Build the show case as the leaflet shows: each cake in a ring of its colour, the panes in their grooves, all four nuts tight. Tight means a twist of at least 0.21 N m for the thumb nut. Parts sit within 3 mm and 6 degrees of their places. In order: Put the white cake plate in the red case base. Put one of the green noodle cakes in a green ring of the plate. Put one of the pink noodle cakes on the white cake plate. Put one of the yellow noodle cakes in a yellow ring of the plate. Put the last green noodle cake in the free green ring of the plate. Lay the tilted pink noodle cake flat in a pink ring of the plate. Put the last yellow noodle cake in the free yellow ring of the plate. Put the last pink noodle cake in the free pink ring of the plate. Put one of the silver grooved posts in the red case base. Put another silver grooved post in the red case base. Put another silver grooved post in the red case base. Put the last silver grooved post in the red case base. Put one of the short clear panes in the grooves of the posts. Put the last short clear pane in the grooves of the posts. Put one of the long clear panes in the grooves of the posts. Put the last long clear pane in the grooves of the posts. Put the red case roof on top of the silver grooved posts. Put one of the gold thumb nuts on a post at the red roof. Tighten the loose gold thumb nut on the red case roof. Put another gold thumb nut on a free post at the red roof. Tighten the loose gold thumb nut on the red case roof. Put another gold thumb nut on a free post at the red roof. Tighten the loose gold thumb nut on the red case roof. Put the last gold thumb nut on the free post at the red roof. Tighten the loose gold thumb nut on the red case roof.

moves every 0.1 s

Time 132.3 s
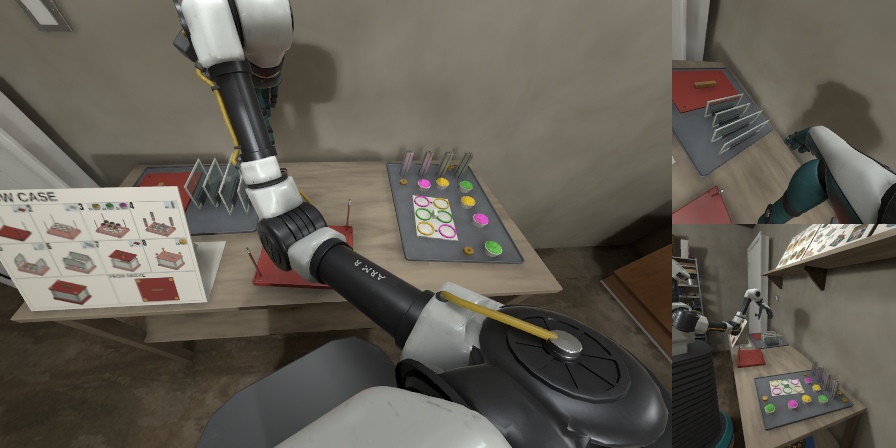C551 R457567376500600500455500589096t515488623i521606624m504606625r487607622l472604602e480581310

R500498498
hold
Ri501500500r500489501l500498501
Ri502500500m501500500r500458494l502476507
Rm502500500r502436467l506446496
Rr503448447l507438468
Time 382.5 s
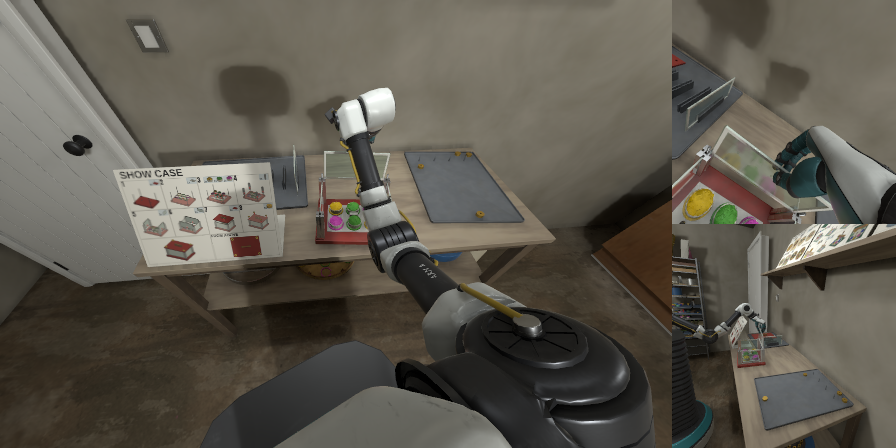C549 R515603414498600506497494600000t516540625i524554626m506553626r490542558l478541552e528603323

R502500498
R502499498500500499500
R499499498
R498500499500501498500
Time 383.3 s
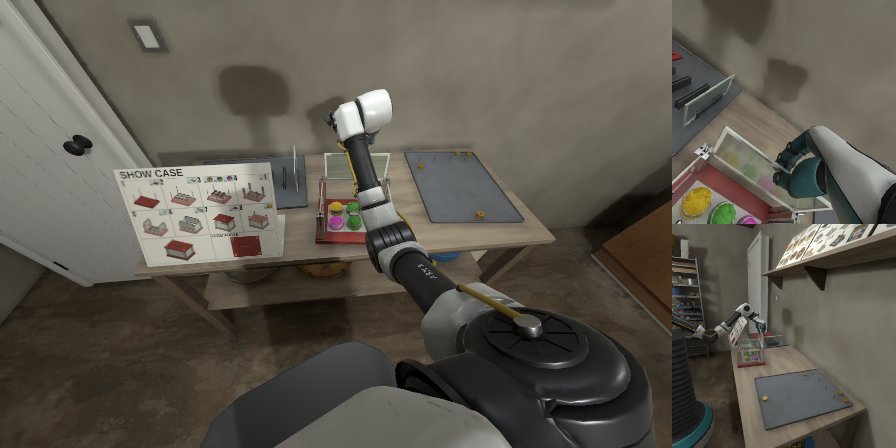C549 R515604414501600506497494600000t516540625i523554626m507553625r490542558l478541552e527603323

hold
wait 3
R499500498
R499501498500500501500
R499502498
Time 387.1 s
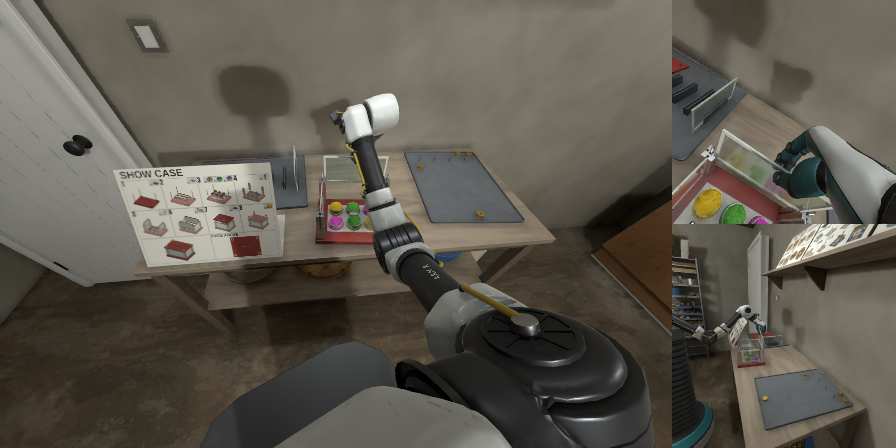C549 R514607414492600502498497600000t516540625i524554626m507553625r490542558l478541552e531604323

R499519498
R499520498
R499516499t498509497m499496498
R499510498
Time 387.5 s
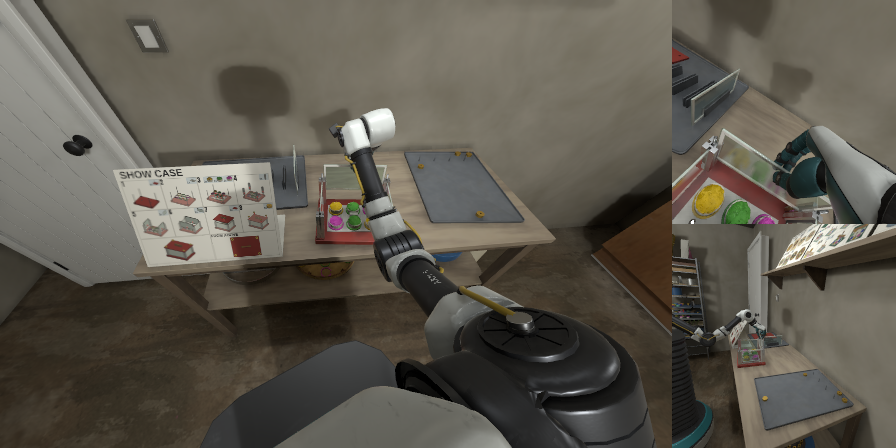C549 R514616414492600502497498600000t516540625i524554626m507553625r490542558l478541552e532607320

hold
hold
hold
R500509498
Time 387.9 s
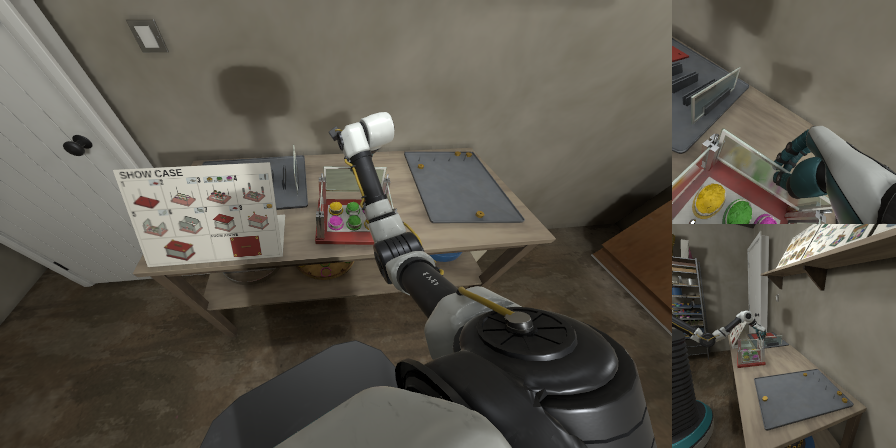C549 R514617414492600502498498600000t516540625i524554626m506554625r490542558l478541552e532608320

R500520498
R500527499
R500524500
R500520499
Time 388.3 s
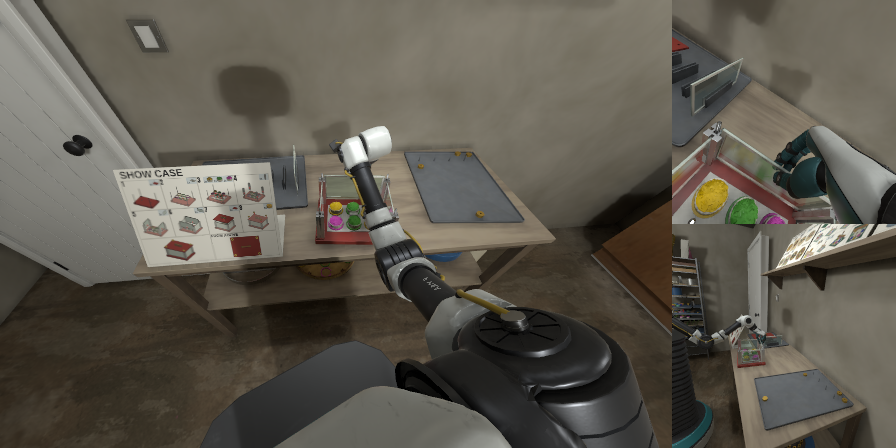C549 R514627414492600502498498600000t515540625i524554626m506554625r490542558l478541552e533611316

R500513499
R500506499
hold
hold
Rt499507498m500497499
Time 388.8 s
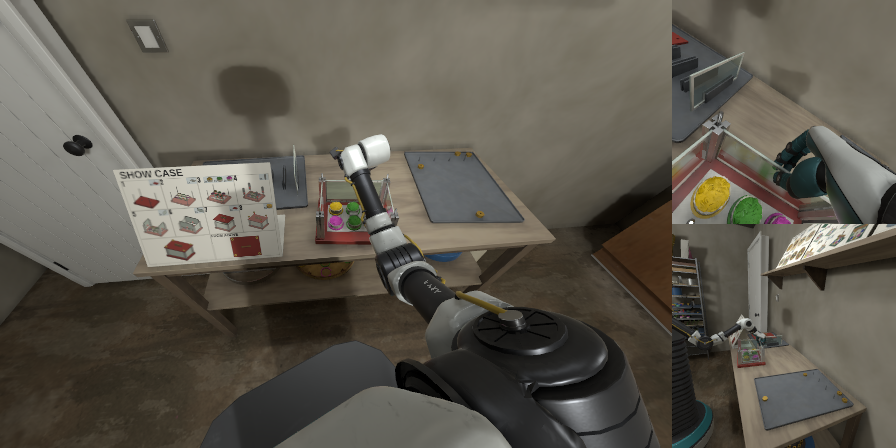C549 R515631414492600502498498600000t515539625i524554626m506554626r490542558l478541552e533613315

Rt500502500i500499500m500499500
Rt500499500i500501500m500501500
Rt500497500i500503500m500503500
Rt500495499i501507500m500505499
Rt499491499i500510500m500509500r500500502l501498502
Rt499494499i499506499m500506500r500500504l500499504
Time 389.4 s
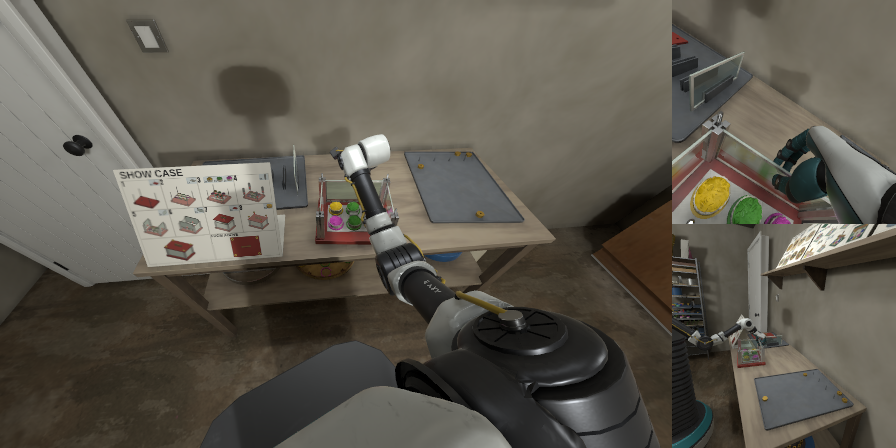C549 R515631414492600502498498600010t516534625i525560626m506559625r490542558l478541553e533613315

Rr500499504
Rr500500503l500500502
Rr500500502l500500502
R499496498i500499500r500500502
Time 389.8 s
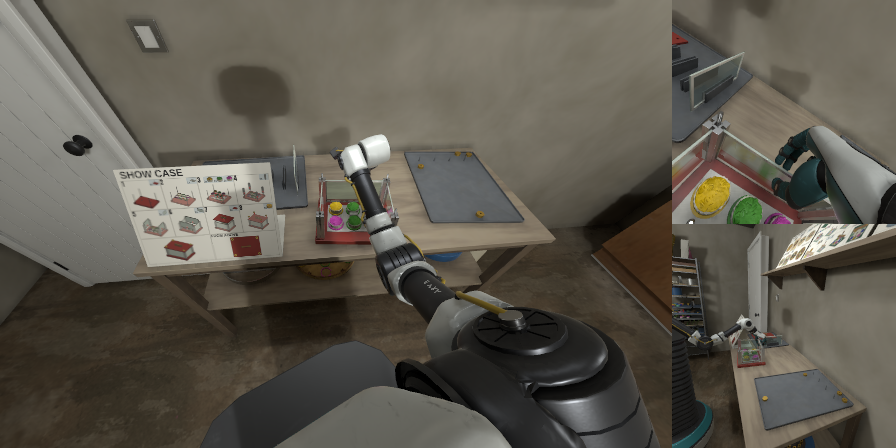C549 R515631414492600502498498600017t515531624i524563625m506562625r490541563l478540557e533613315

R499486498r500500502
R501475498501498500500t500497500i500503500m500503500l501500501
R510471497501492499500r500499501l501500501
R519476496500486499500t500497500m500503500r500499501
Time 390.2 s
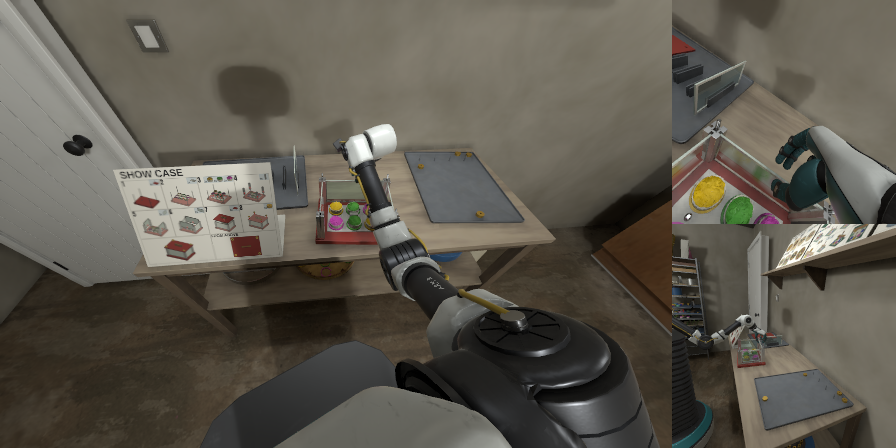C549 R517622414493600502490497599022t515529624i524565625m506565625r490541565l479540558e536611317

R525482495500482499500i500502500m500502500l500499501
R525487495500481499500i500501500r500500501
R522490494501481498500r500500501
R519490494501482498500
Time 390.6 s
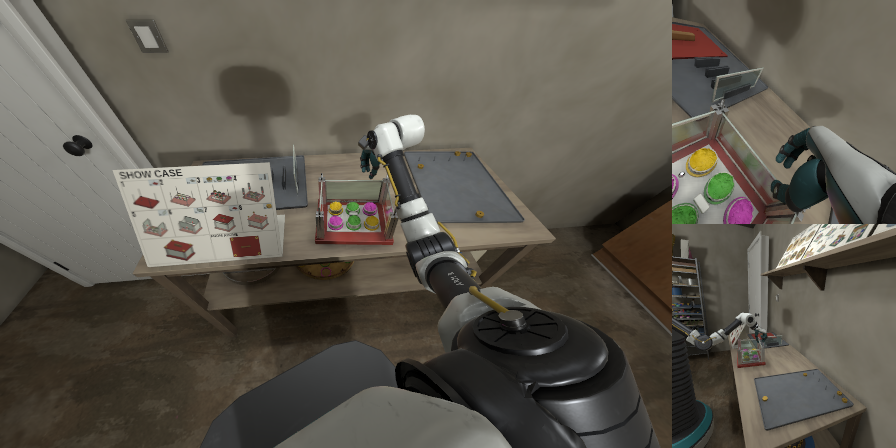C549 R527618412495600501464497593024t515528624i524566625m506566625r490540566l478539559e549607319

R520491494501482499500
R522490494501483499500
R519491495501486500500
R513492496500490500500
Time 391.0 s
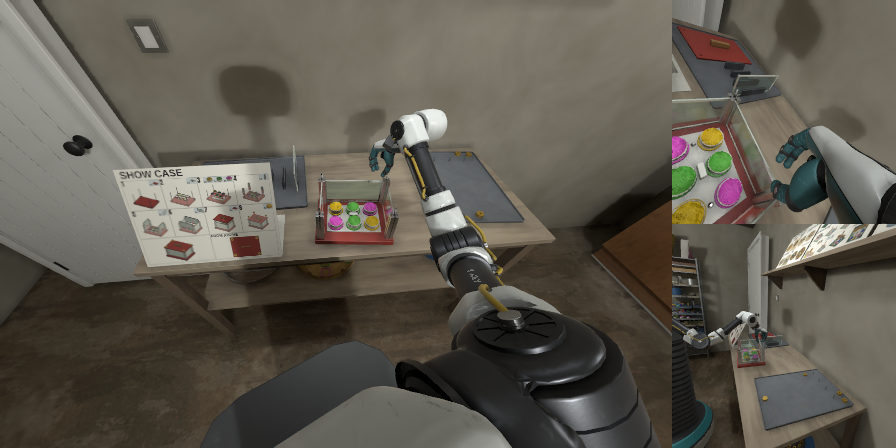C549 R535615410496600501444496583024t515528624i524566625m506566625r490540566l478539559e561602319

R506495497500495500500
hold
hold
B500500501
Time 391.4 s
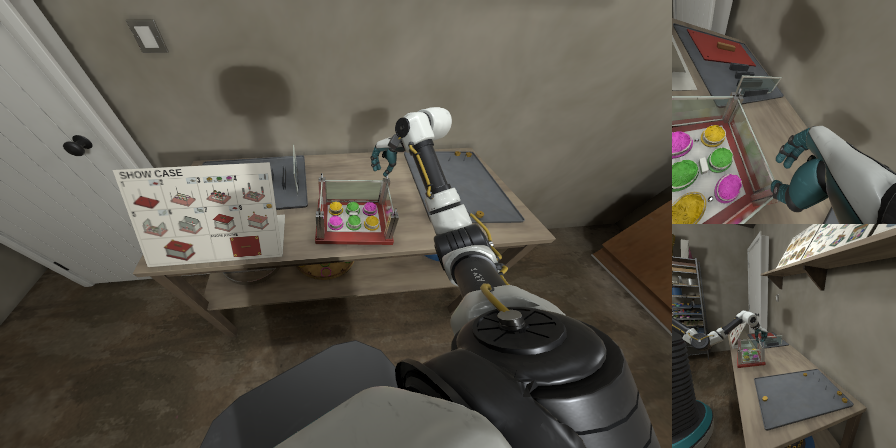C549 R536614410496600501442496581024t515528624i524566625m506566625r490540566l478539559e563600319

R500498499 B504498508
B511494521
B520491535
B527488548
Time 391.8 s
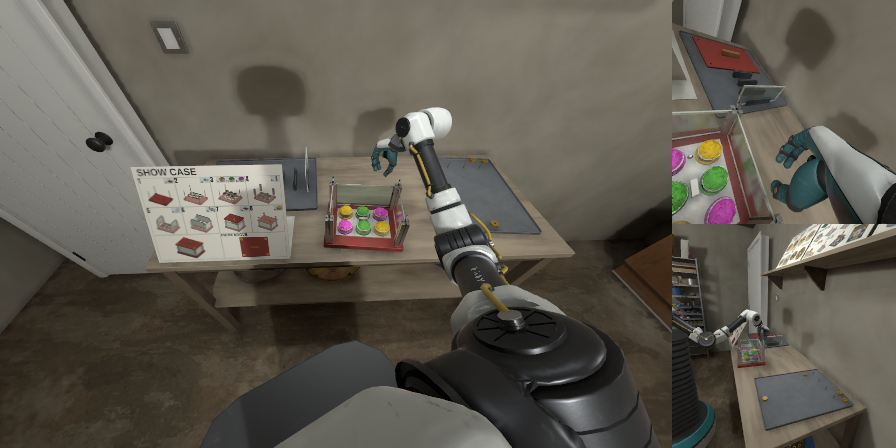C549 R536614411495600502442496582024t515528624i524566625m506566625r490540566l478539559e564600318

B533485560
B537483568
B540483572
B540483574
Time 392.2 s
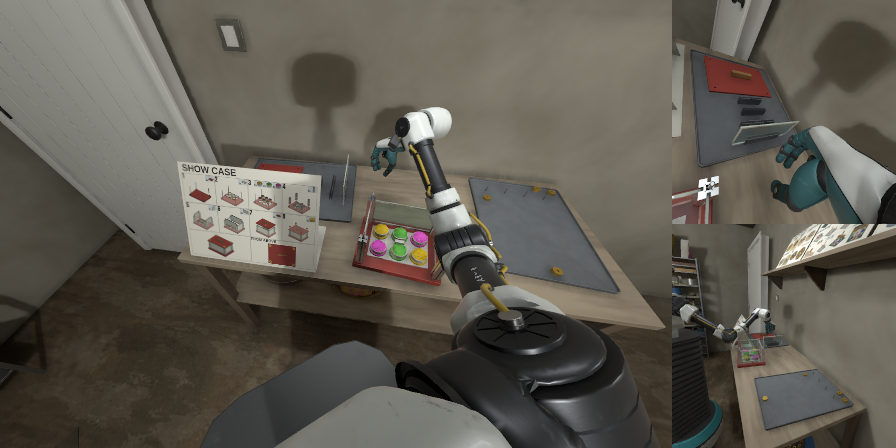C549 R536614410495600501442496582024t515528624i524566625m506566625r490540566l478539559e565600315

B538483571
B536484566
B531486556
B525489546
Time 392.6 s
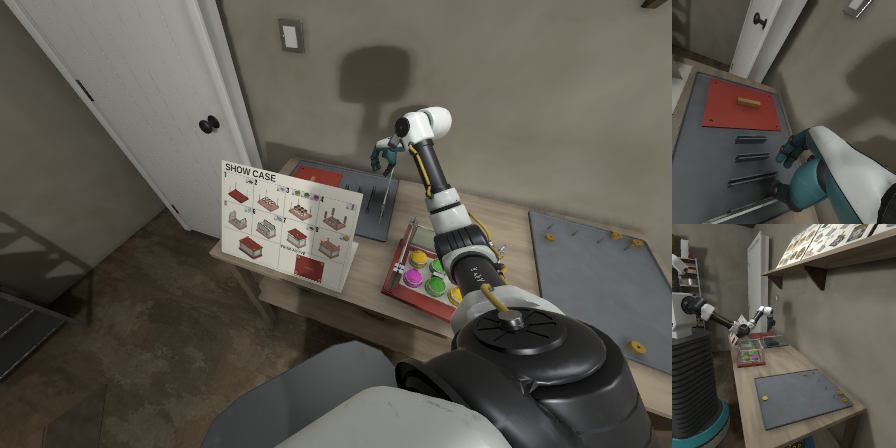C549 R536615409496600501442497582024t515528624i524566625m506566625r490540566l478539559e565600315

B517492532
B509496517
hold
hold
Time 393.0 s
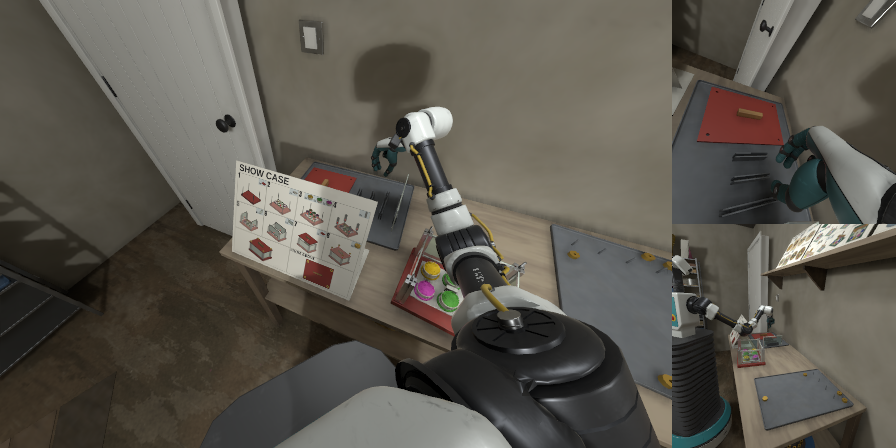C549 R536614409496600501442497582024t515528624i524566625m506566625r490540566l478539559e564600317

hold
hold
hold
hold
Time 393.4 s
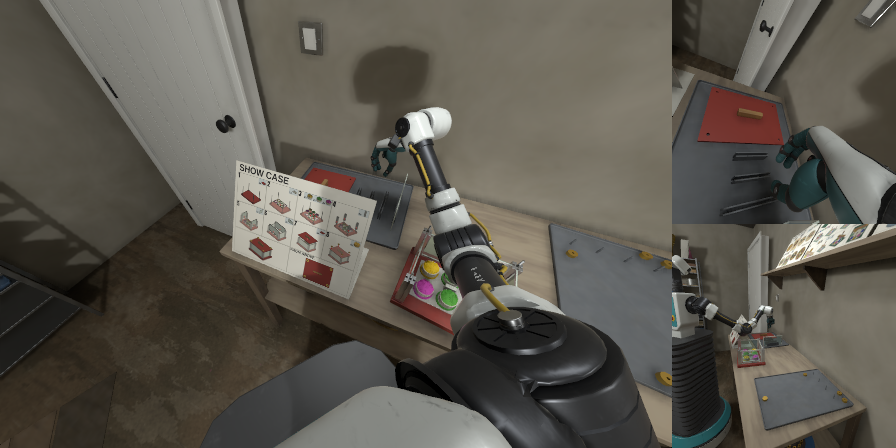C549 R536615410495600501442497582024t515528624i524566625m506566625r490540566l478539559e563600319

hold
hold
hold
hold
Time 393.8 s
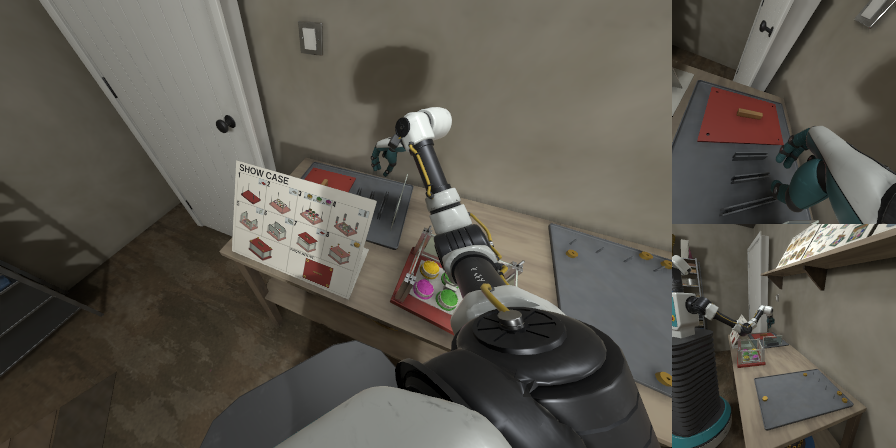C549 R536614410496600501442496582024t515528624i524566625m506566625r490540566l478539559e563600319

R509502498500496499500
R519505497500491499500
R525507496500487499500
R525506496500484499500
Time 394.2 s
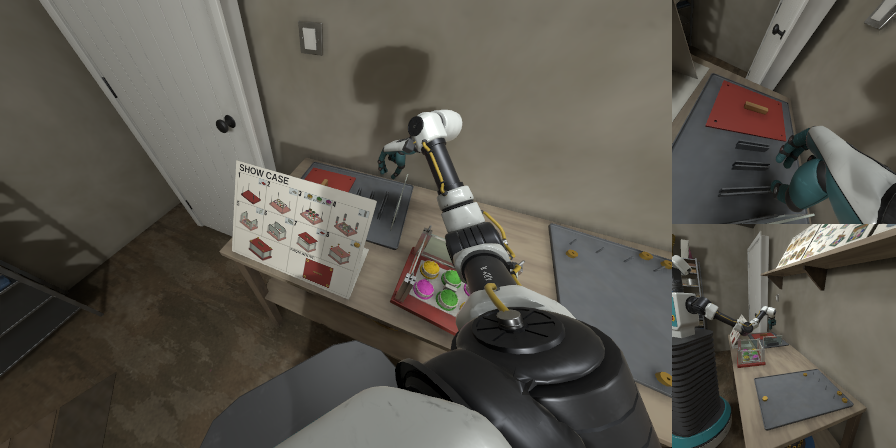C549 R544617409497600500432498573024t515528624i524566625m506566625r490540566l478539559e568598318

R521506496500483498500
R518505496501483499500
R517505494501483499500
R519505492501483499500
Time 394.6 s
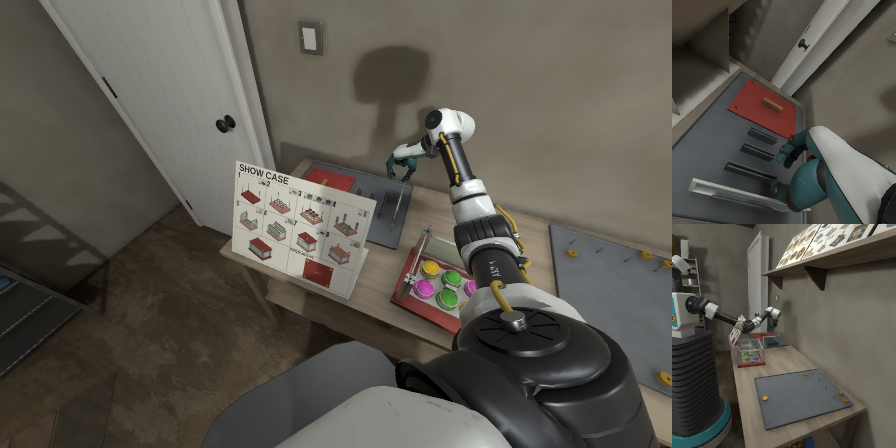C549 R552620408499600501416498554024t515528624i524566625m506566625r490540566l478539559e571593319

R517507492500484499500
R514509493499486499500
R508510495499489499500
R502508497500492499500
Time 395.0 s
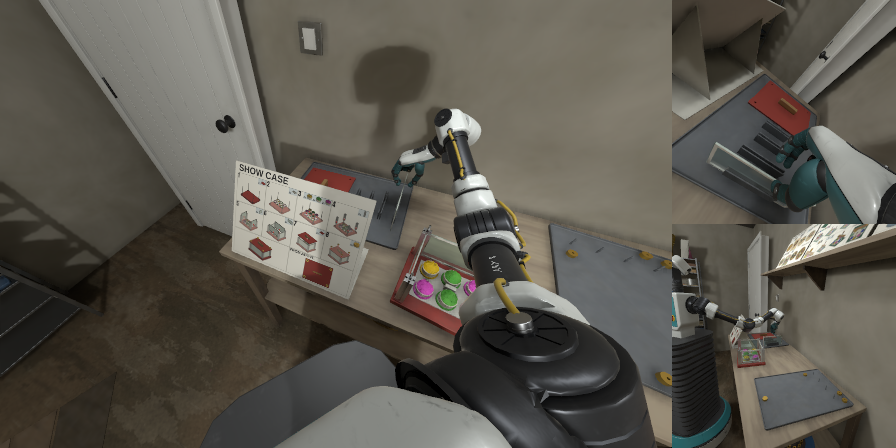C549 R557625406499600500407500537024t515528624i524566625m506566625r490540566l478539559e570590322

R499504498
hold
hold
R500497497500500500500
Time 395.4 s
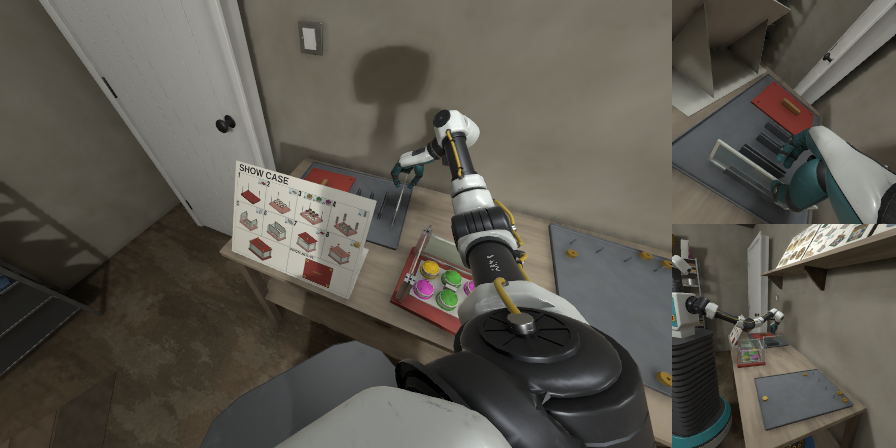C549 R557626406500600500406500535024t515528624i524566625m506566625r490540566l478539559e569590322

R500498498
R500498498
hold
R499503497t501501500i500499500m500499500
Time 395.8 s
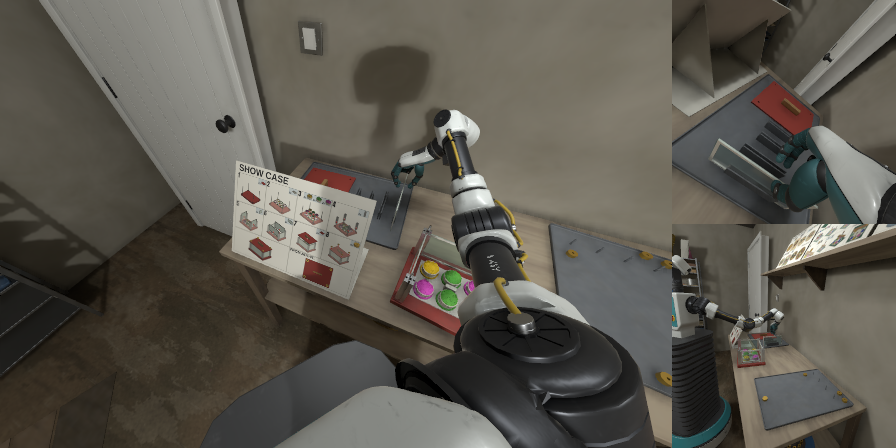C549 R557626406500600500406500535024t515528624i524566625m506566625r490540566l478539559e569590322

R500513496500502500500t501505499i500497499m500497499r500500498l501500499
R500520496500503500500t500504500i500496500m500495500r499500500l501500500
R500520498i500496500m500495500
R499515498t500501501m500496500r500500501l500500501
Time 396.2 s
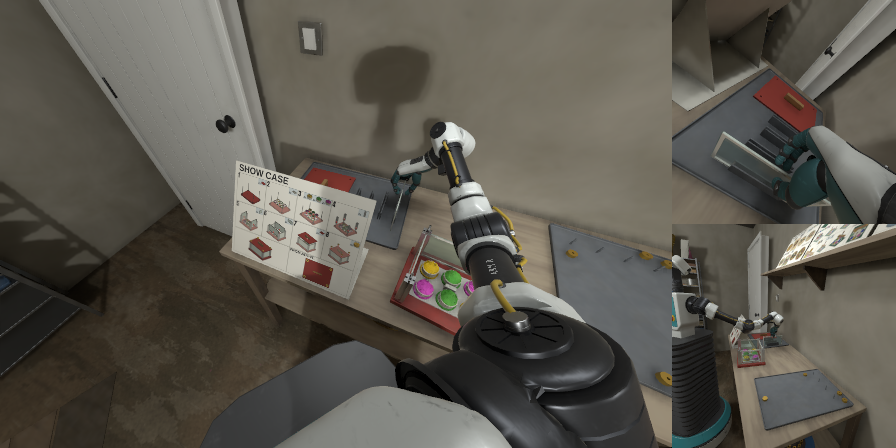C549 R557634405500600500407500538015t515532624i524562625m506561625r490540566l479539559e570593321

Rt500502501i500497500
R499500498t500502500i500499500
Rt500502500i500499500
Rt500504499i500499500m500498500r500500499l500500499
Rt500504500i500496500m500496500r500499500l501500500
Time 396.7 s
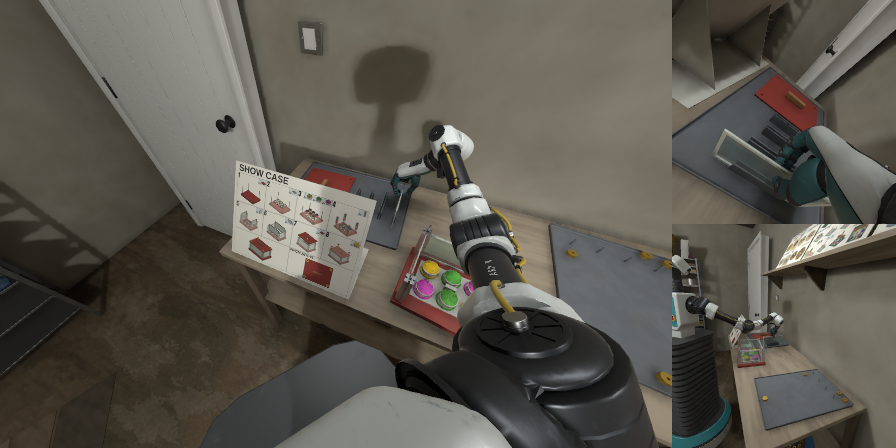C549 R557635405500600500407500537011t515534624i524560625m506560625r490540566l479539559e569593320

Rt500504500m500495500r500499500l501500500
Rt500503500i500496500m500495500r500500501l500500501
Rt500504500i500495500m500495500
Rt500504500m500495500
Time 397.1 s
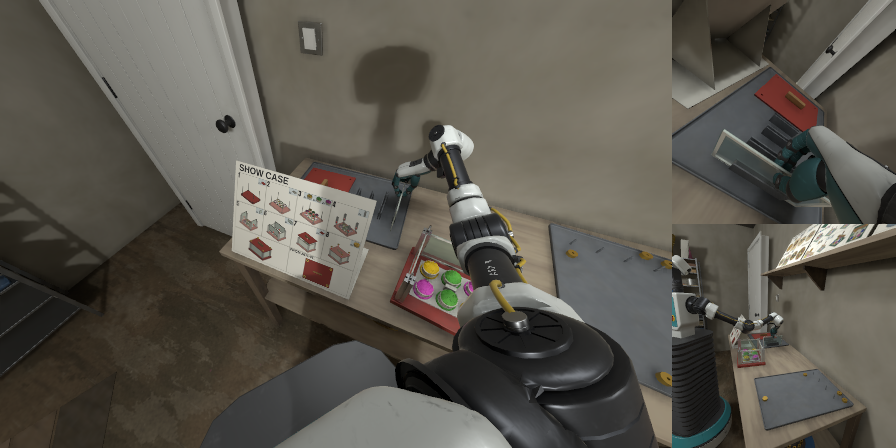C549 R557635405500600500407500537003t515538624i524556625m507555625r490540566l479539560e569593320

Rt500499500i500495500m499500500
R499498498t500503499i499499500m499498499r500500499l500500499
Rt501507498i499499499m500497498r500500497l501500497
Rt501508497
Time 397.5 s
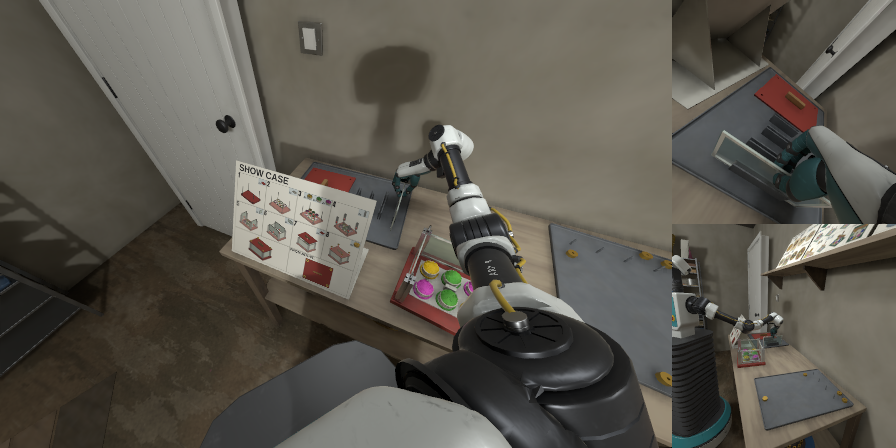C549 R557635405500600500407500537000t515538624i523553626m506553626r490540566l479539559e569593320

Rt501508498i500498499m500496499r500500497
R499496498i500497499m499496498r500500497l500500497
R500486498t500506498m499495498r500500497
R500474498r500500497
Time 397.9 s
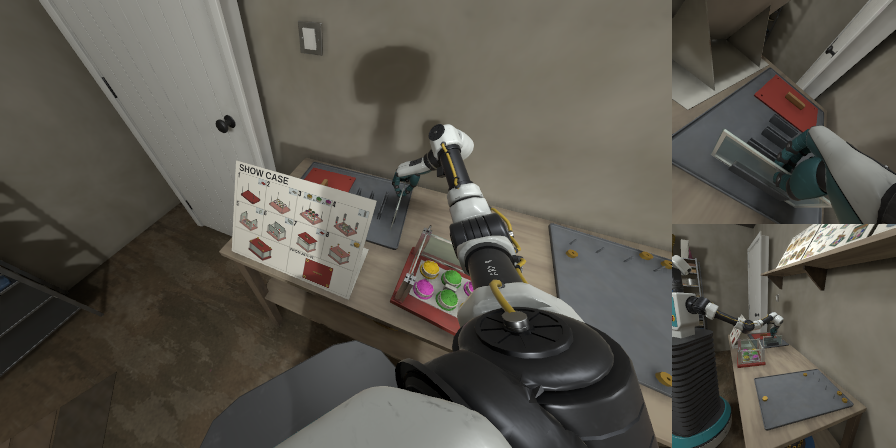C549 R557635405500600500407500537000t515539624i524554625m506553626r490540562l479539556e570593320

R500467498500501500500l500501498
R498466499500503500500
R492465500500507500500m500496498r500501499
R486464501500511500500
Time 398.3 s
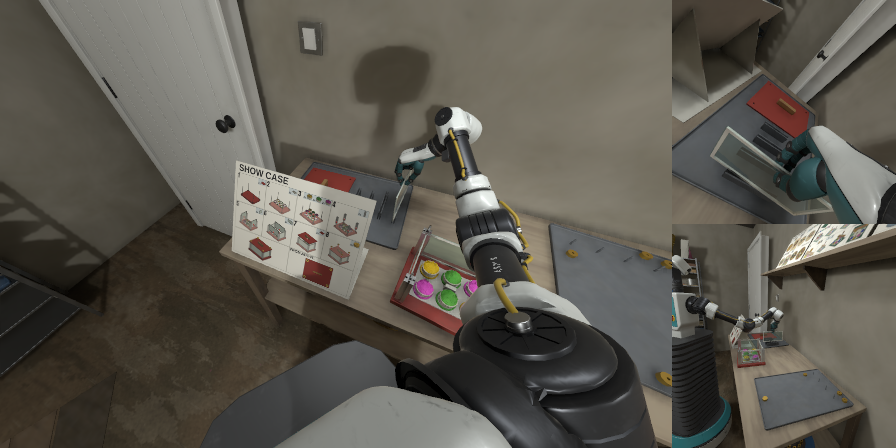C549 R556621406500600500409500542000t515539624i524553625m506553626r490540560l479540554e572590321

R483465501500515500500
R483468500499516500500r499501499l500501499
R484471499499517499500
R484473498499517499500
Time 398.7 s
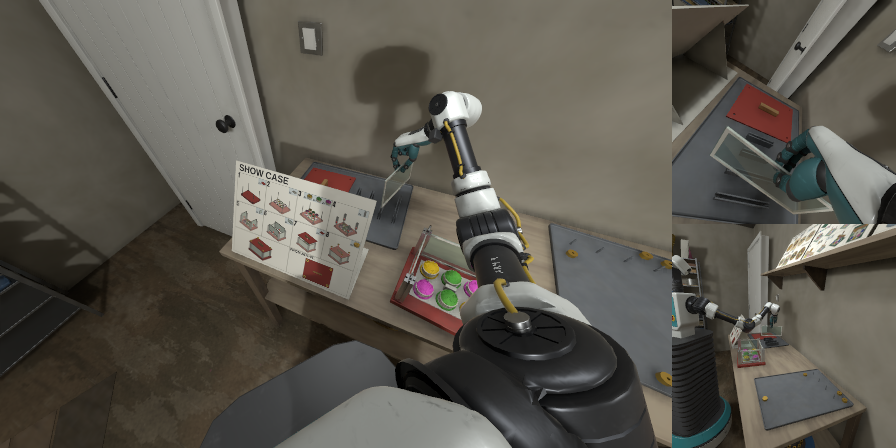C549 R549608406500600499421501561000t515539624i524553625m506553625r490541559l478541553e571590321

R485473496499517499500
R484472494500518499500
R483469492500517499500
R482468489500516499500
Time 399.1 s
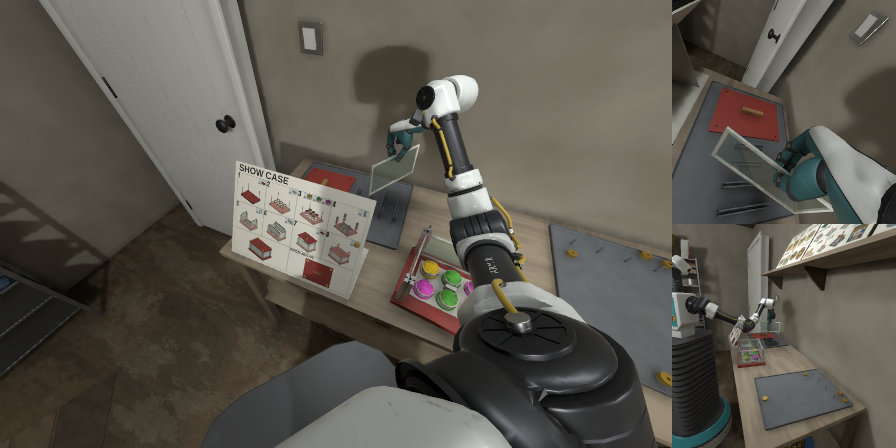C549 R543597405501600498438502579000t515539624i524554625m506553625r490541559l478541553e568592322

R484472489500513499500
R488478491500509500500
R494488494500504500500
R498494497
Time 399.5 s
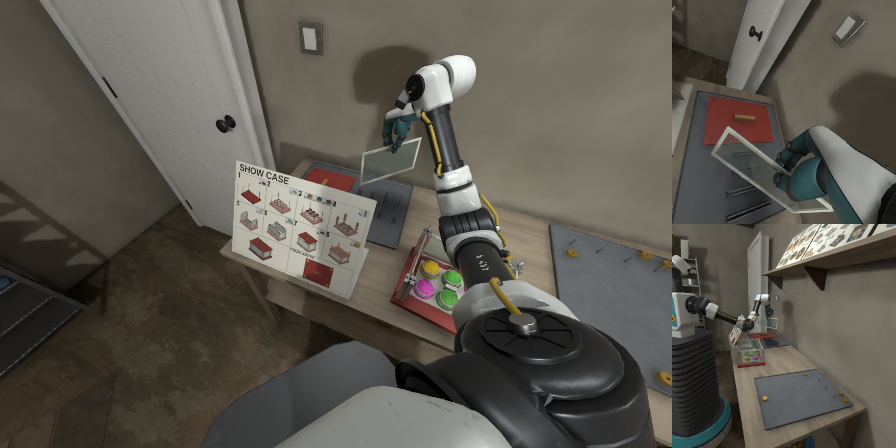C549 R538589402501600498450502586000t515539624i524553625m506553625r490541559l478541553e564592324

hold
R500498499500500500500
hold
hold
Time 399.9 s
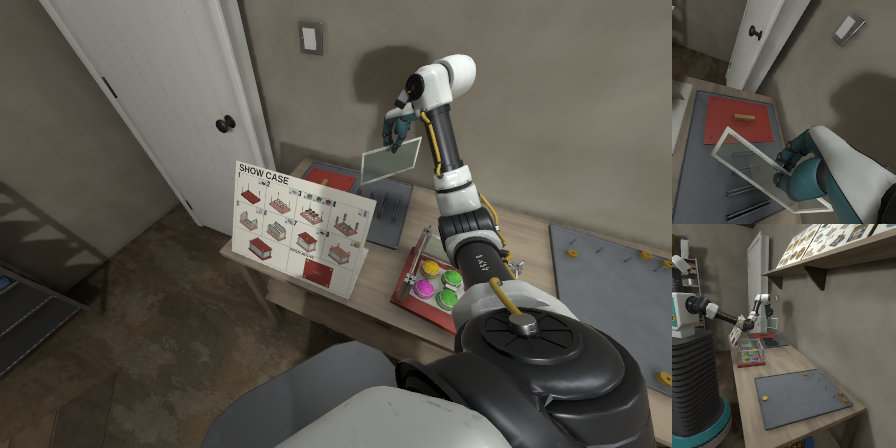C549 R538589402501600498450502586000t515539624i524554625m506553625r490541559l478541553e564592324

hold
B500504494
B499511484
B498519473
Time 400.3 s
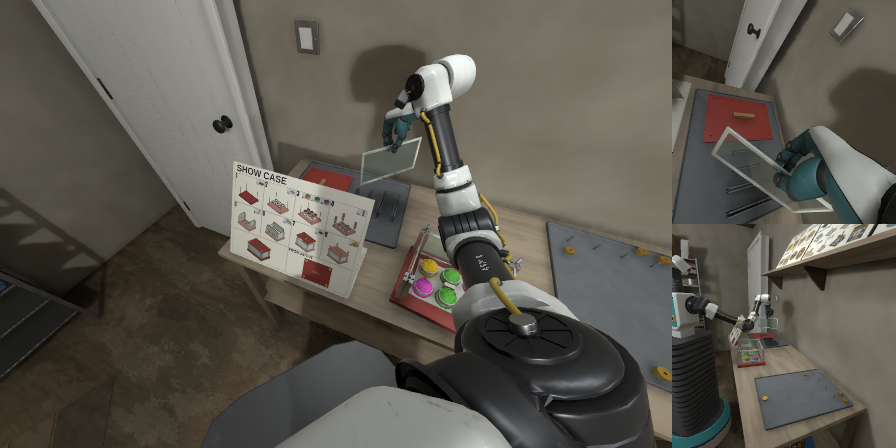C549 R538589401501600498450503586000t515539624i524554625m506553625r490541559l478541553e563592323

B497526462
R497496496 B497533452
B497539443
B497544435
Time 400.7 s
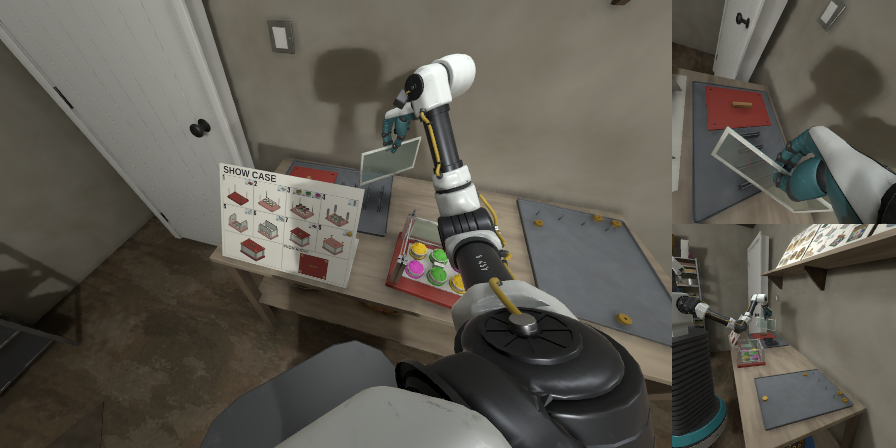C549 R538589401501600498450502586000t515539624i524553625m506553625r490541559l478541553e563592321

B497548429
B497552424
B497554420
B496555419
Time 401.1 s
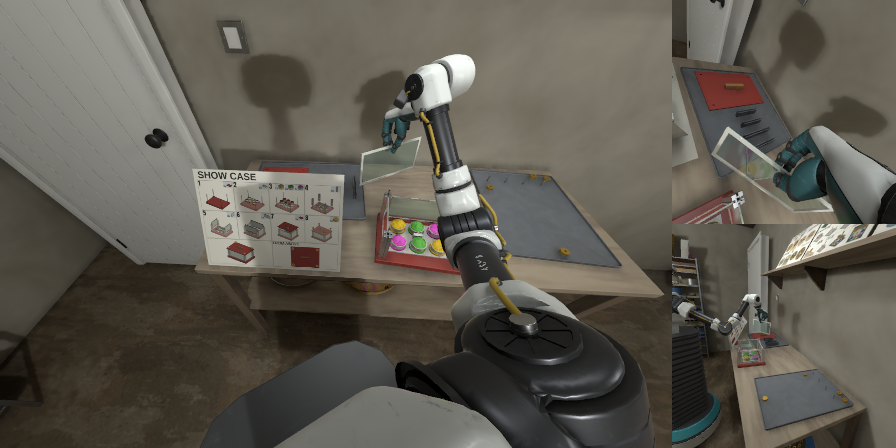C549 R538589402501600498450502586000t515539624i524554625m506553625r490541559l478541553e563592320

B496554421
B497553423
B497550427
B497546431
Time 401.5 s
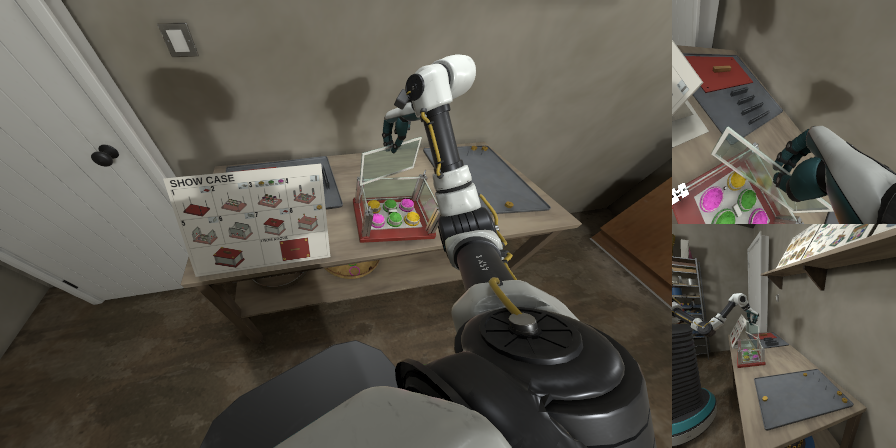C549 R538589402501600498450502586000t515539624i524553625m506553625r490541559l478541553e564592322

B497542438
B497536447
B497529458
B498522467
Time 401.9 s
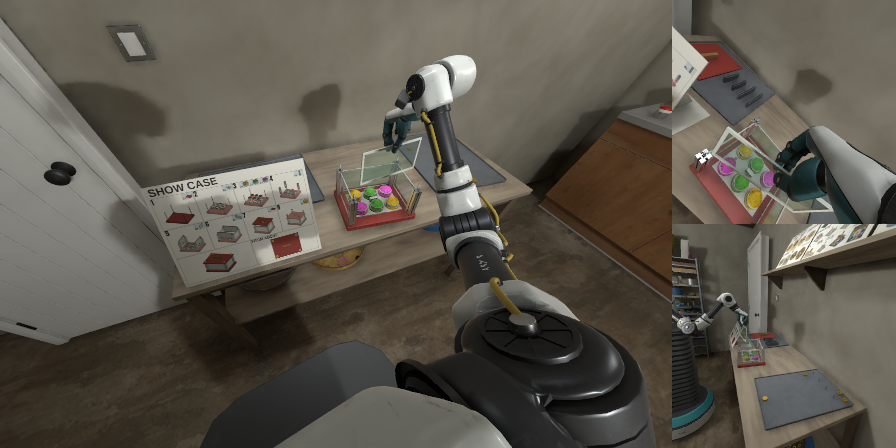C549 R539589402501600498450502586000t515539624i524553625m506553625r490541559l478541553e565592325

B499514478
B499507490
hold
hold
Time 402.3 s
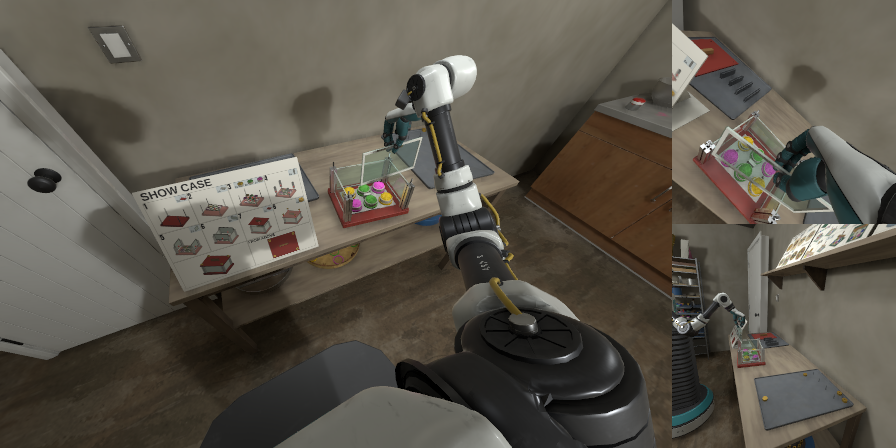C549 R539589402501600498450502586000t515539624i524553625m506553625r490541559l478541553e565592324

hold
hold
R494498495500505500500
R492500494500509499500
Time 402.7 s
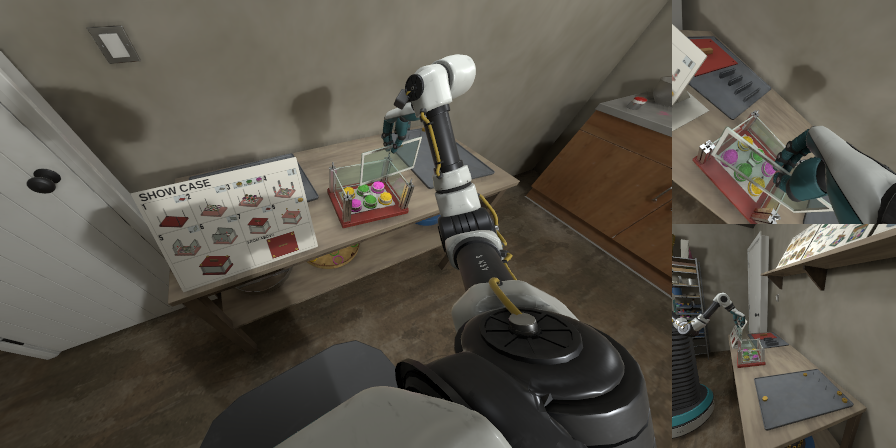C549 R538589401501600498452502588000t515539624i524553625m506553625r490541559l478541553e563593324

R489503493500513499500
R488506493500514499500
R491509494500512500500
R496510496500509500500
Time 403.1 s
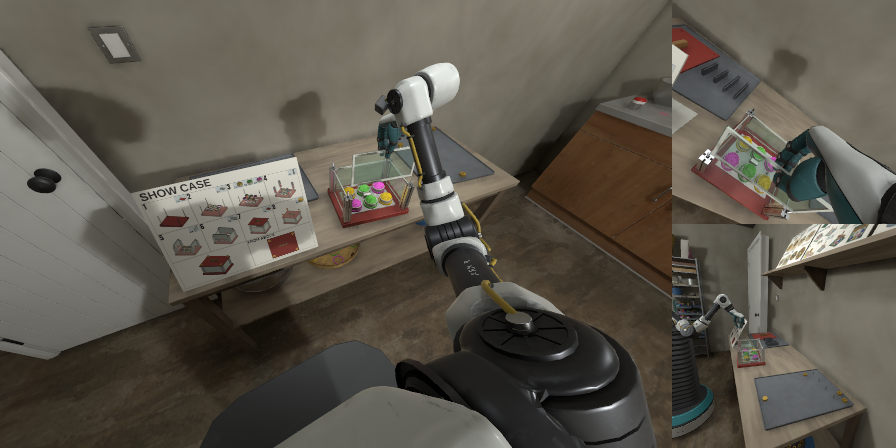C549 R534592399502600498468503595000t515539624i524554625m506553625r490541559l478541553e558598323

R499506498
hold
hold
hold
